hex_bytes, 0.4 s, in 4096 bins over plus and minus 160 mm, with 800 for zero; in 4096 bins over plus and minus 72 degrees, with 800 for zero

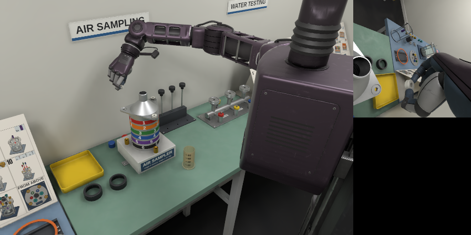R -191 409 814, -34 94 2, -21 -6 -98, 6, tips 14 25 91, 15 50 92, 6 37 57, -8 35 51, -18 34 46. Base. Camera 1487, 1 54 84, 100 -1 0

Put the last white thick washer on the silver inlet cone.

8F17E3A9A800800800F7E800800800800800800800800800800800800800800800800800800
